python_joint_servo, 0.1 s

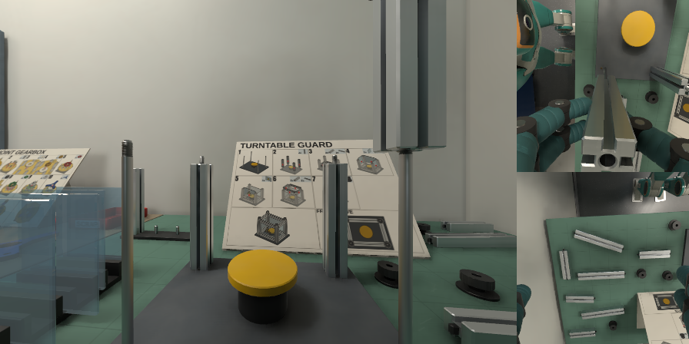R joints 43 145 -2 81 -38 115 95, 305 -433 429, 0 0 -100, 0 100 0, 126, tips 0 -75 146, 12 74 147, -12 74 147. L joints 155 34 -82 88 -44 93 89, 323 -85 323, -1 0 -100, 100 1 -1, 17, tips 0 17 144, 12 -17 146, -12 -17 145. Torso joints 419. Base. Head 6 0. Camera 191 9 174, 100 10 0, 10 -100 0
right.servo_j([0.744, 2.532, -0.038, 1.417, -0.661, 2.005, 1.653])
right.gripper.move(0.126)
right.move_thumb(0.000, -0.075, 0.146)
right.move_index(0.012, 0.074, 0.147)
right.move_middle(-0.012, 0.074, 0.147)
left.servo_j([2.714, 0.601, -1.427, 1.538, -0.776, 1.626, 1.553])
left.gripper.move(0.017)
left.move_thumb(0.000, 0.017, 0.144)
left.move_index(0.012, -0.017, 0.146)
left.move_middle(-0.012, -0.017, 0.145)
torso.move(0.419)
base.move(0.000, 0.000, 0.000)
head.move(0.097, 0.002)

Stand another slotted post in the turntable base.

left.servo_j([2.707, 0.601, -1.429, 1.554, -0.781, 1.613, 1.560])
left.gripper.move(0.002)
left.move_thumb(0.000, -0.005, 0.133)
left.move_index(0.012, 0.001, 0.139)
left.move_middle(-0.012, -0.001, 0.139)
